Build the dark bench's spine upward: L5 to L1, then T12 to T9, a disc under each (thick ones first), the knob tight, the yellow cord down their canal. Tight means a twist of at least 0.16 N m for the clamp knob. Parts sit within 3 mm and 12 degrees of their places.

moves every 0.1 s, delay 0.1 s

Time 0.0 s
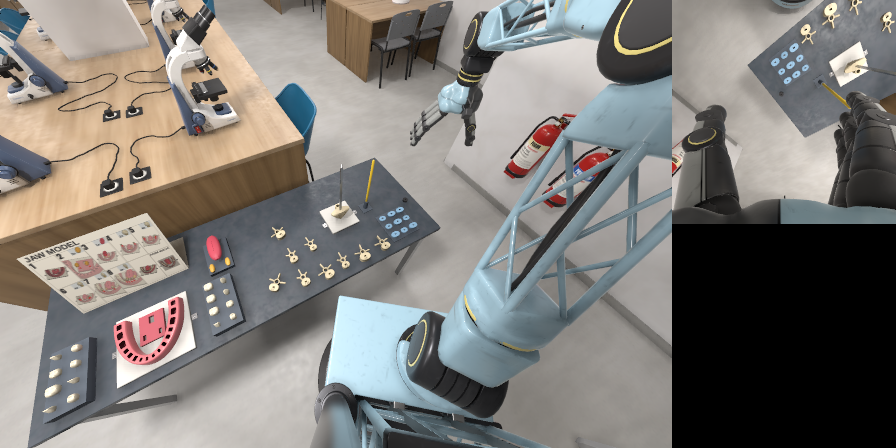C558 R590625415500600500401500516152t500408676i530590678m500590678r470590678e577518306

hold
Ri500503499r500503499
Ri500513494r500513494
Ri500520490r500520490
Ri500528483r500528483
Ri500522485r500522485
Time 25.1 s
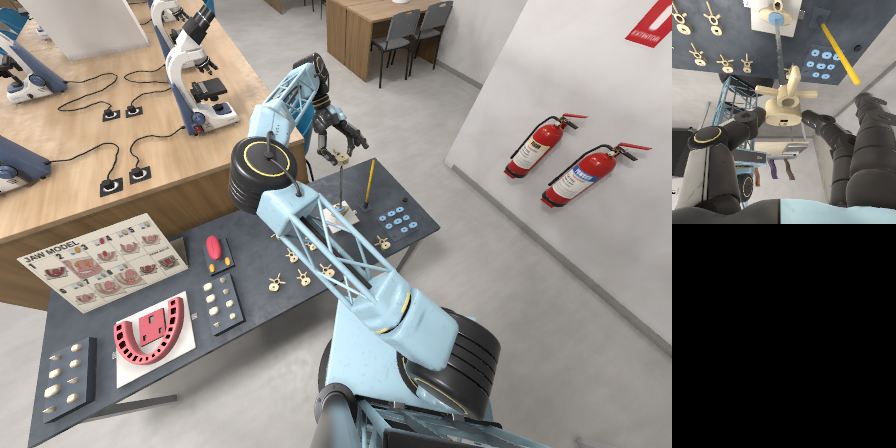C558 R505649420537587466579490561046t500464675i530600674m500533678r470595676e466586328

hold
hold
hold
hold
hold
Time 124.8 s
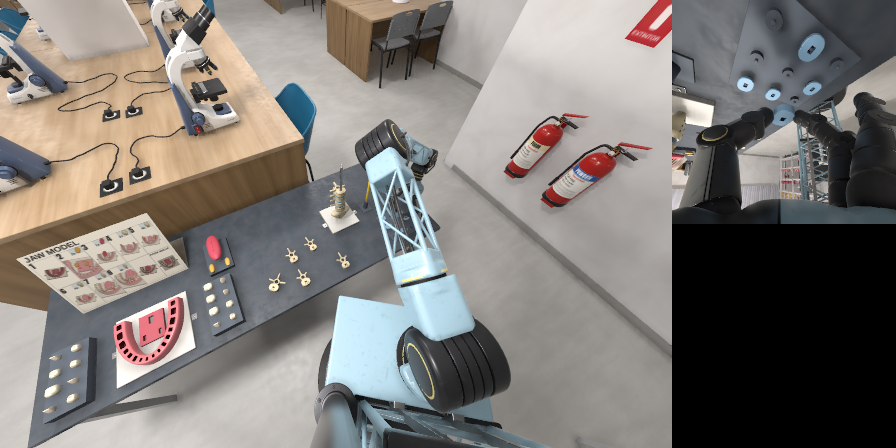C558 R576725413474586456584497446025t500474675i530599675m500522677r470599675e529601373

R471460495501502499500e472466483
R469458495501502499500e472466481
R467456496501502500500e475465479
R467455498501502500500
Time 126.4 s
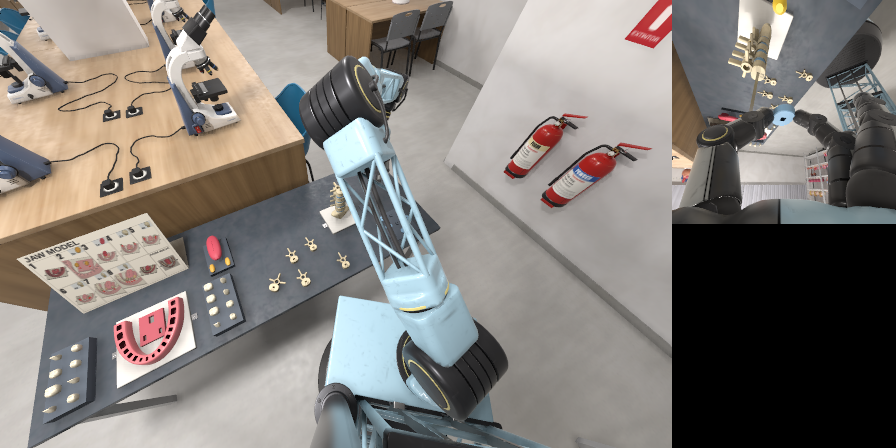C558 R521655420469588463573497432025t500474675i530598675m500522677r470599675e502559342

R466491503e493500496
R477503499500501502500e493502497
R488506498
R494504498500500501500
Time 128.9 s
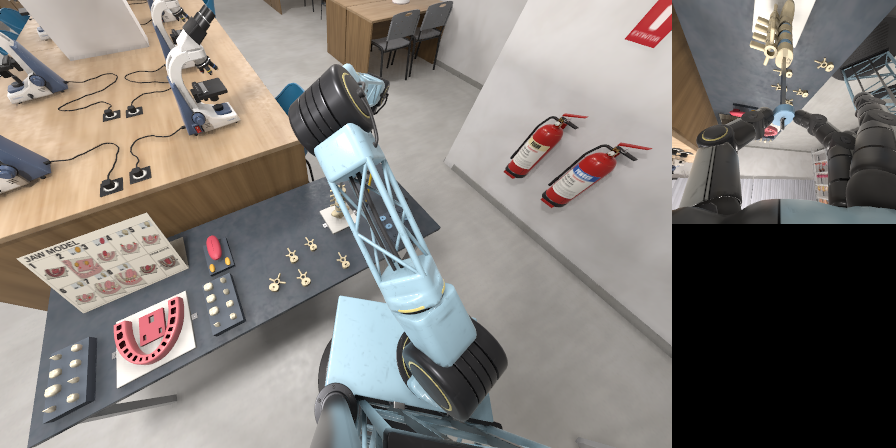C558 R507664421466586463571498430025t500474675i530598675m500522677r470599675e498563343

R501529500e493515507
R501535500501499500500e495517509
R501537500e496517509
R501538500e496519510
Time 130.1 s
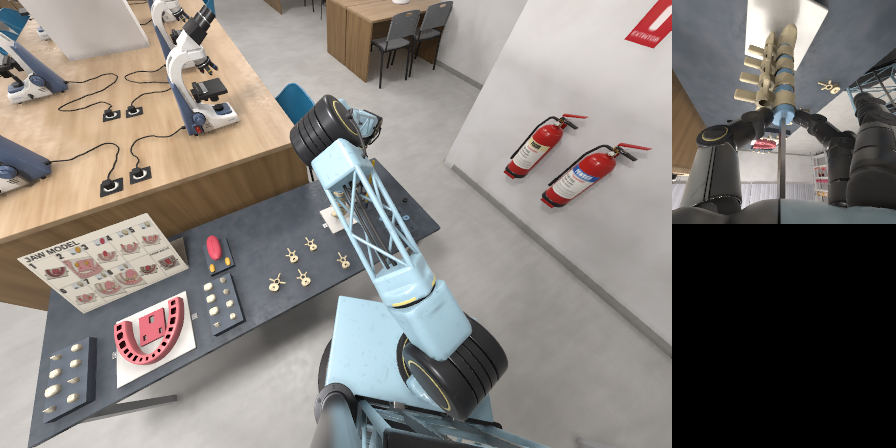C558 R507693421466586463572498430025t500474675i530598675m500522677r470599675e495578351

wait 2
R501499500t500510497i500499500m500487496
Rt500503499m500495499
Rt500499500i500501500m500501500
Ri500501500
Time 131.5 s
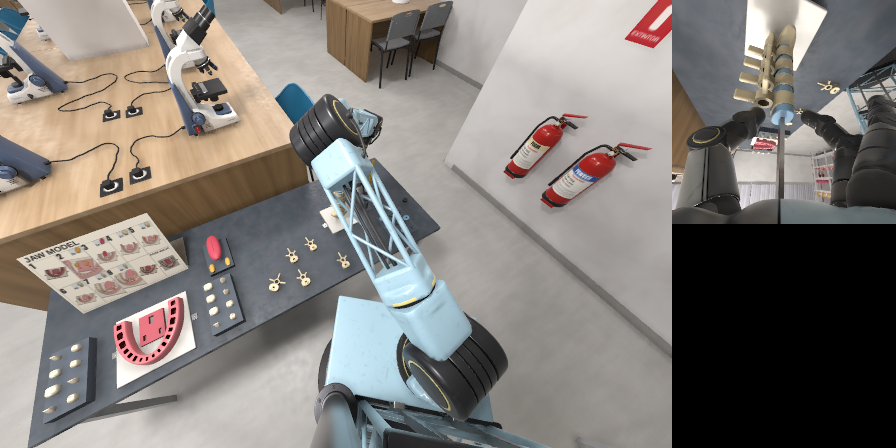C558 R508693420466587463572498430051t500461676i530618663m500536678r470616665e495578350

R502498502t500498500i500506495m500503500r500505496
R505494505t500497500m500503500
R507485507500500499500i500502498r500506495
R505475505501499498500r500505496e500491495
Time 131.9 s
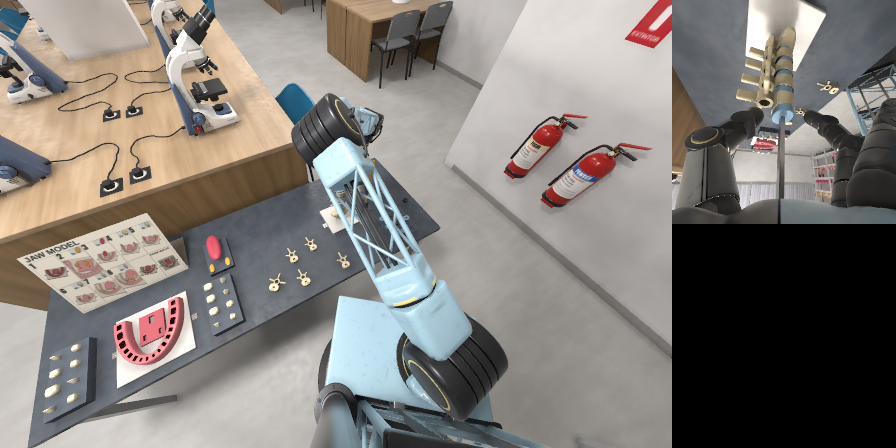C558 R510689423467587463572498430056t500459676i530623659m500539678r470620661e497577351

R496468496503498497500r500505496e490482483
R481466483505496495500i500503497e478471467
R470469471505495494500e470467456
R465475464505495494500r500502498e468469451
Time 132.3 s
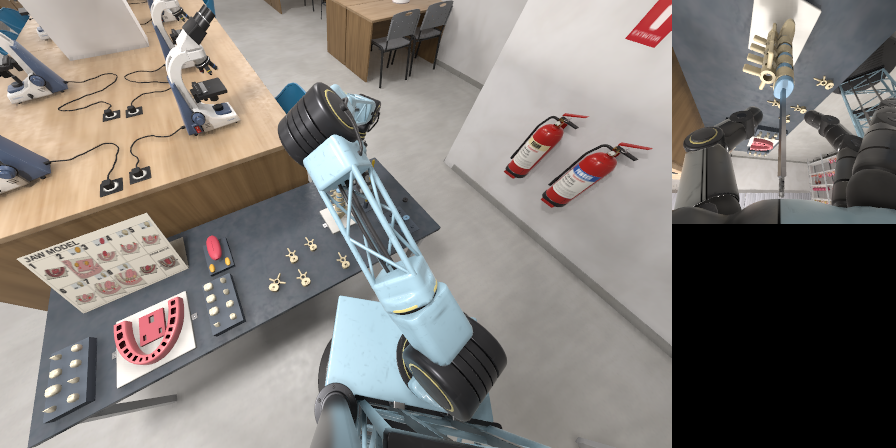C558 R501675414475591468576498434057t500459676i530622659m500539678r470623659e489566338

R463484462504495494500e470474450
R462491460504494494500r500503497e472479451
R462498459503493495500e474485454
R464505459502492496500e477490460
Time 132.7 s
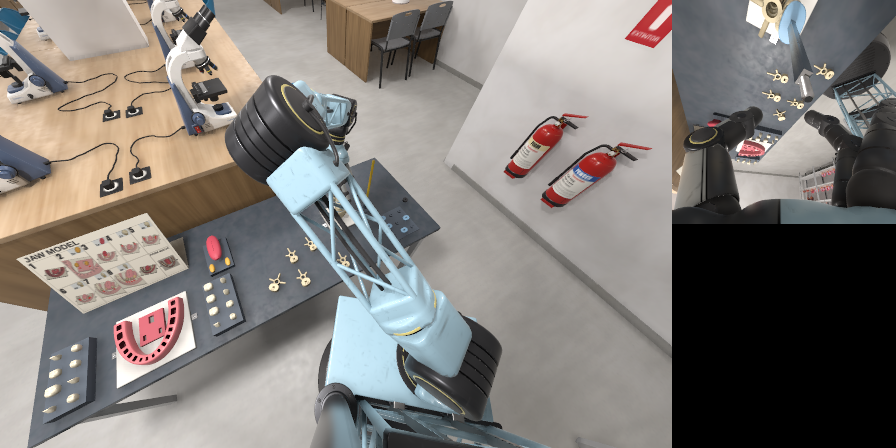C558 R487672399483595472580496440057t500458676i530622659m500539678r470622659e477556317

R467513460500492497500e479495466
R469519462499493498500e481500472
R471525464499493499500
R474531465498493499500
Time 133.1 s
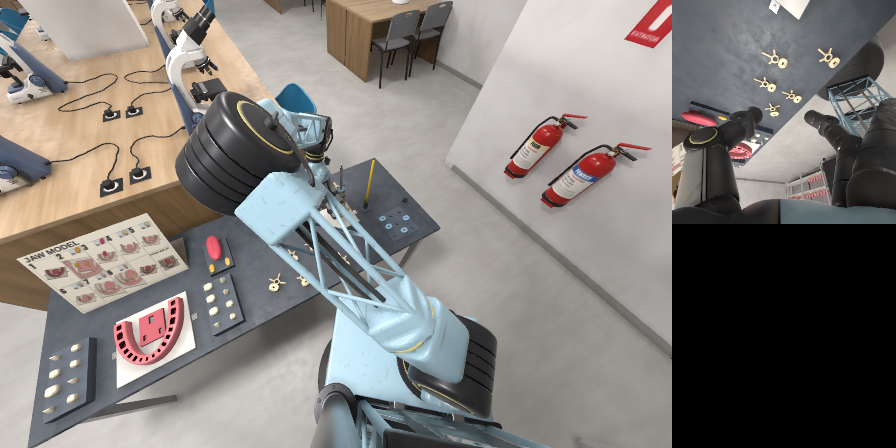C558 R474680382490595471586494449057t500458676i530622659m500539678r470622659e469555304

R477534467497493499500
R479536468496493500500e483516492
R479537469496493501500
R479537469496494501500
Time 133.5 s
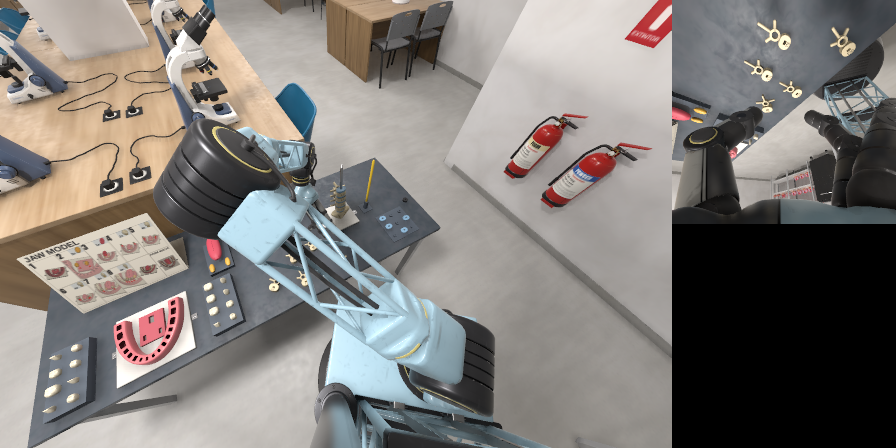C558 R463698366494593464591491460057t500458676i530622659m500539678r470622659e462561300

R479537469496494500500
R477536469495494500500e483522495
R475535468495494500500e483523494
R474532466496494501500e484520491
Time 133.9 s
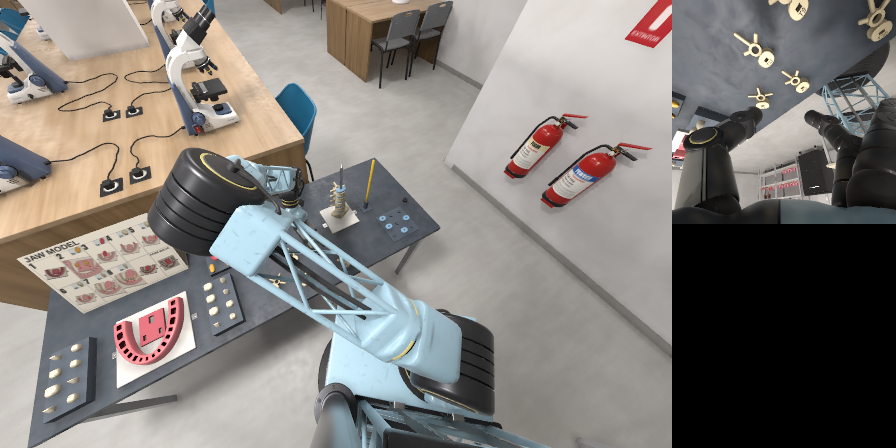C558 R453713352498590457595488470057t500458676i530622659m500539678r470622659e455570298

R474530465496494501500
R472529464496494500500
R470529464495494500500
R470528464495495500500e485522488
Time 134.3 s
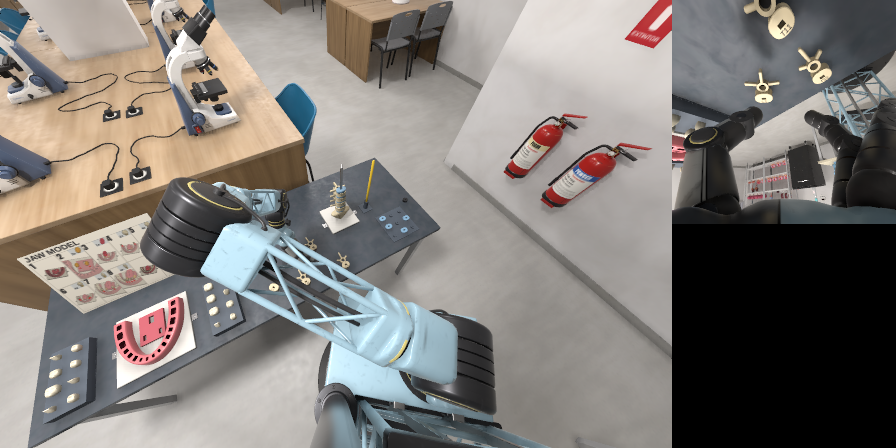C558 R442725338502588452597486479057t500458676i530622659m500539678r470622659e449579293

R475526468496496500500e486523489
R481524474496496501500e490519493
R488520484497497501500
R494514493
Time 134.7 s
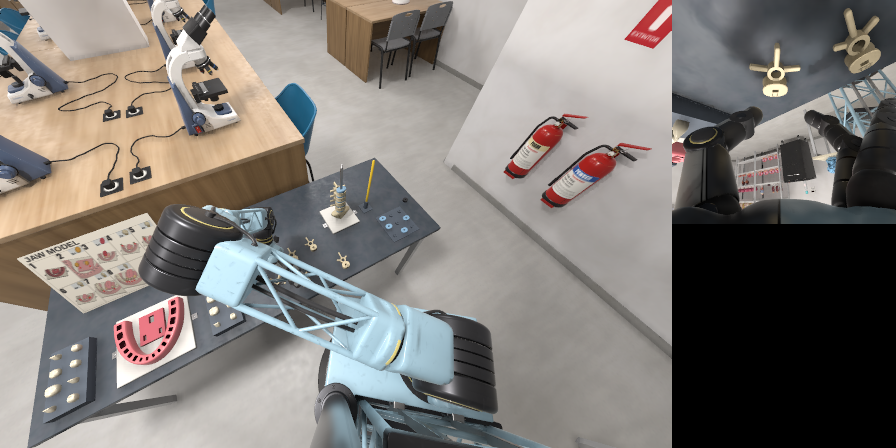C558 R433735327505585447598485485057t500458676i530622659m500539678r470622659e444588290

R498508498
hold
R500500500
hold
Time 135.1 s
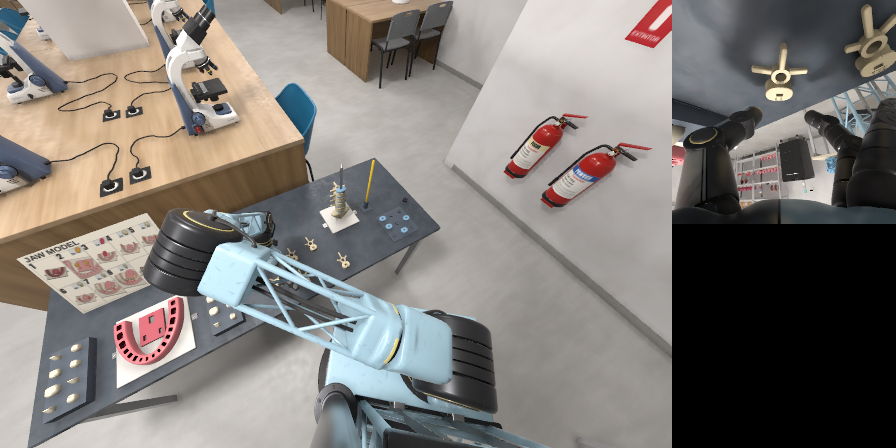C558 R433737326505585447598485485057t500458676i530622659m500539678r470622659e443589290

hold
hold
R500507500
R500516500
R500521501
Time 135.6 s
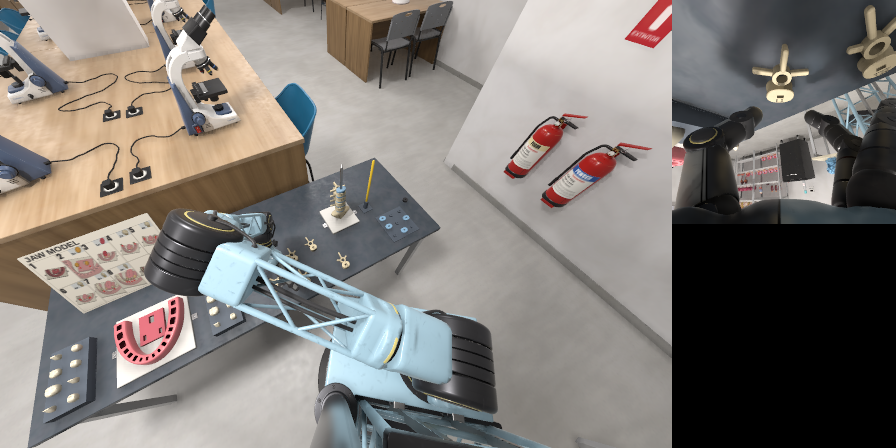C558 R432741326505585447598485485057t500458676i530622659m500539678r470622659e443592291

R500520501
R500514501e497513503
R500509500500500500500e497510500
R500504499
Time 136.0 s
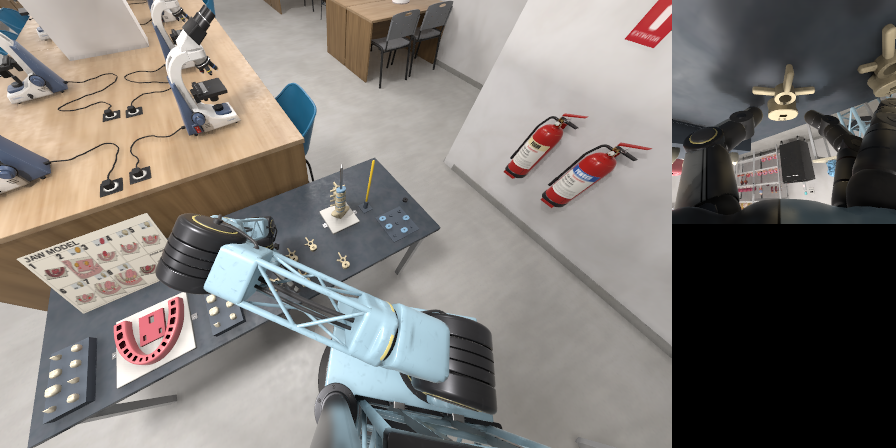C558 R432747327505584447598485486057t500458676i530622659m500539678r470622659e442598293

hold
hold
R500500500
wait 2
Rt500501500i500503498m500499500r500502498
R500500499t500505500m500495500
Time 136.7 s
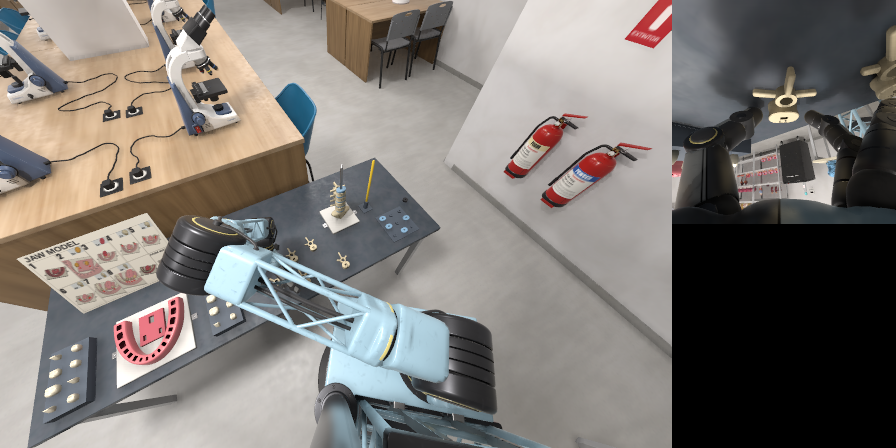C558 R432748327505584447598485485057t500459676i530623659m500539678r470622659e441598293

Rt500508500m500492500
Rt500511500m500489500r500503497
Rt500504500m500498500
R500499500t500504499i500498502m500494499r500502498
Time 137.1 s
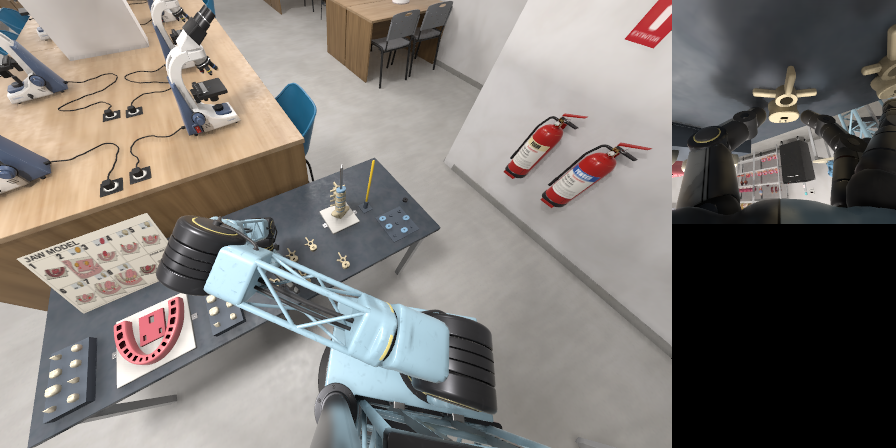C558 R432748326505584447598485485041t500467676i530624657m500531678r470621660e441598293

R500496500t500508498i500494505m500487496r500499501
R500491499t500513496i500493506m500479493r500496504
R501483499i500492506m500481494r500493505
R501476500t500514496i500492506m500481494r500492506
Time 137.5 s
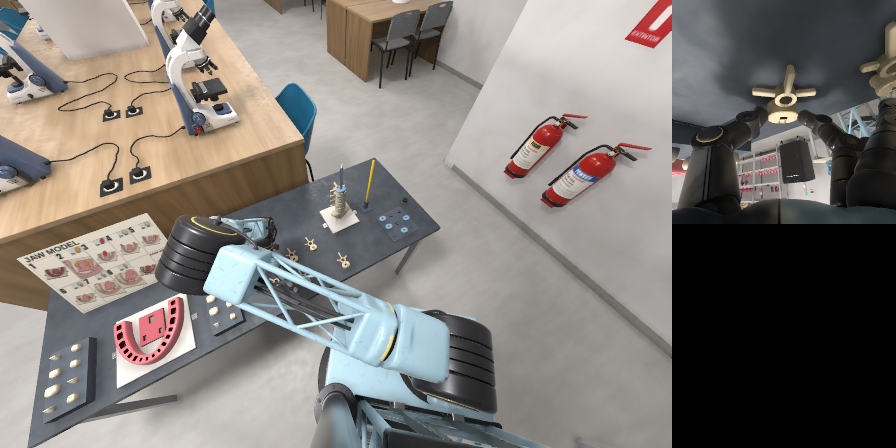C558 R432744326505585447598485485038t500468675i530618663m500528677r470616664e442595292

R501473501i500492506r500492506e504481493
R501474500i500492505r500492505e504483493
R500481500i500492505e503487495
R499488500i500492505
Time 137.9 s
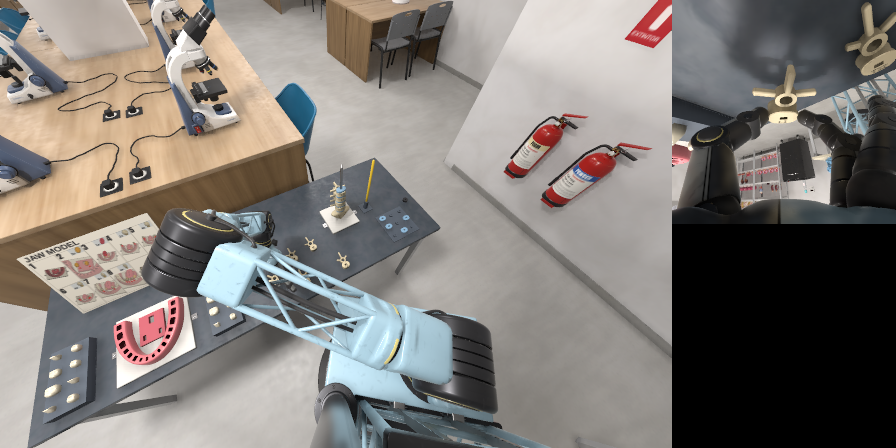C558 R432734326504585447598486485037t500468675i530609669m500529677r470607670e444587289

R500495500i500492505r500495503
Ri500492505r500493504
hold
hold
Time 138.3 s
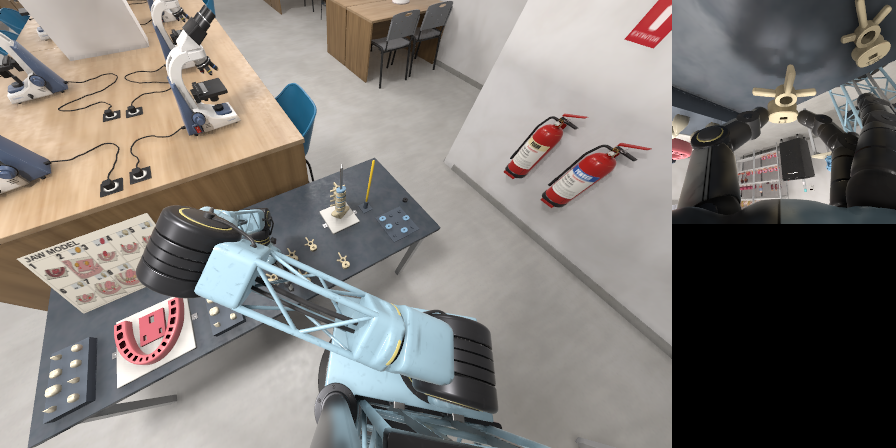C558 R432732326505585447598485485037t500468675i530599675m500529677r470600674e444586289

R506492506500498500500
R512483513500496500500
R517474520501495500500
R520470525501494500500e509484504
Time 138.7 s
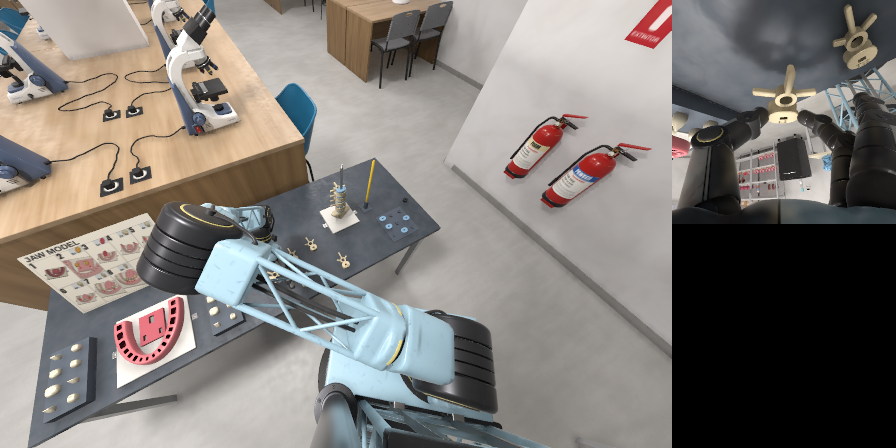C558 R435728330507585447598486489037t500468675i530598676m500529677r470599675e446582291

R523466528501493499500e510483505
R526464530501493499500e511482506
R527464530501493500500
R526464530501492500500
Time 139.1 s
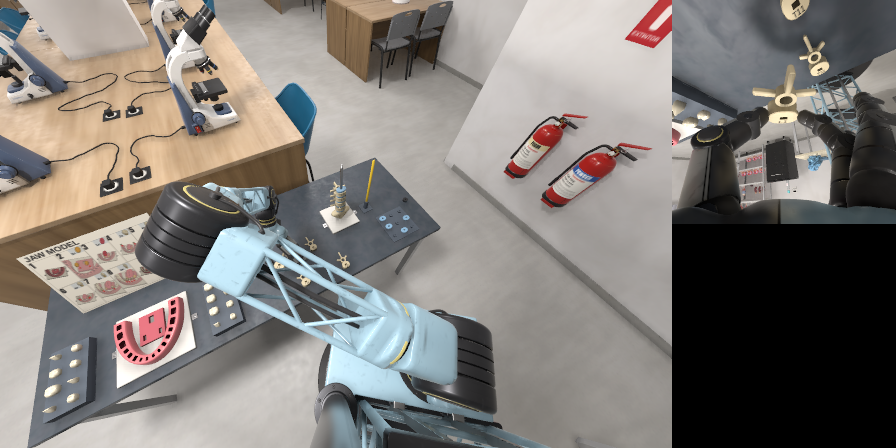C558 R446713343512586450599486499037t500468675i530598676m500529677r470599675e451574294

R526464531501492499500
R526463531501493499500
R526463531502493499500e512485506
R526462530502493500500e512486505
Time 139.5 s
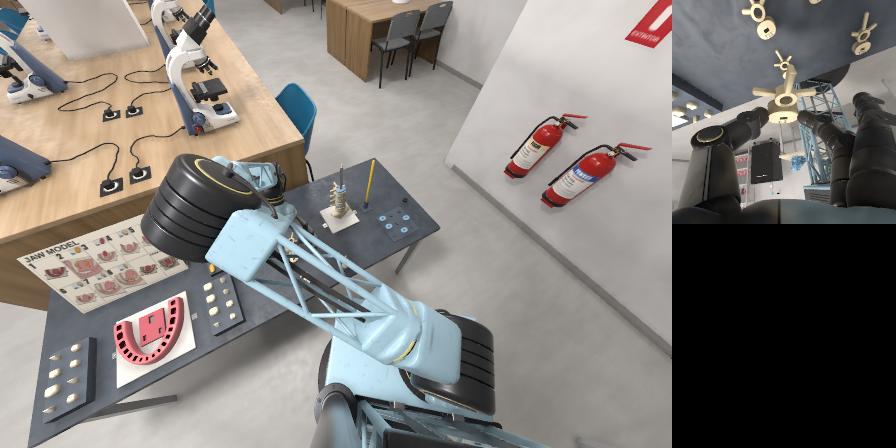C558 R457697356517587453599486509037t500468675i530598676m500529677r470599675e458566297

R526462529501493500500
R527462529501493499500
R526462529502493499500
R525463528501493500500
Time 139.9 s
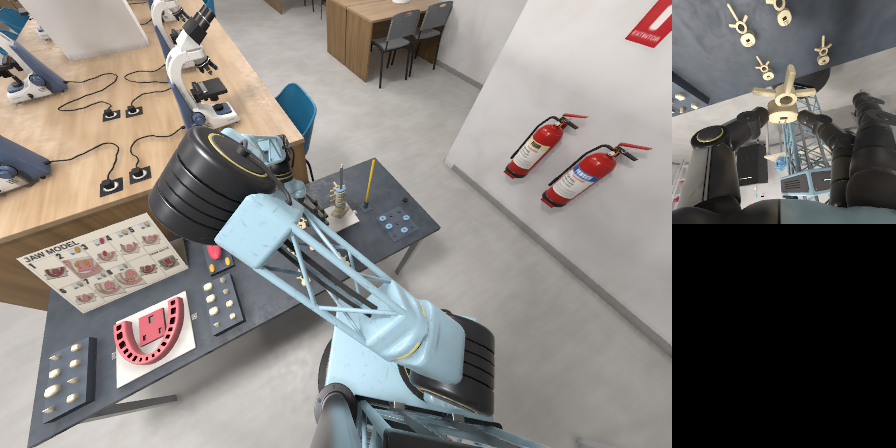C558 R470678371522588458597485520037t500468675i530598676m500529677r470599675e465558300

R525463529501493500500
R526463531501493500500e513490509
R525463532501493500500
R524464533501493500500
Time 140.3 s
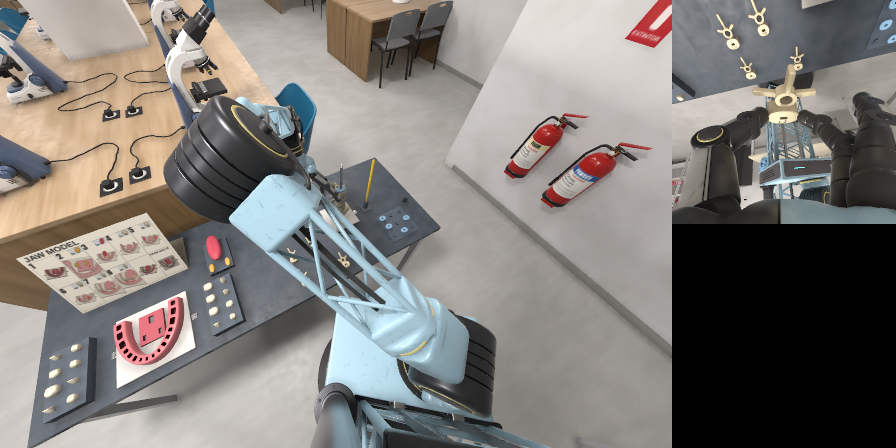C558 R481662384526589462594486530037t500468675i530598676m500529677r470599675e471553305

R523467537501492500500
R522470539500491500500
R522476542499491499500
R524482544499491499500e510514531
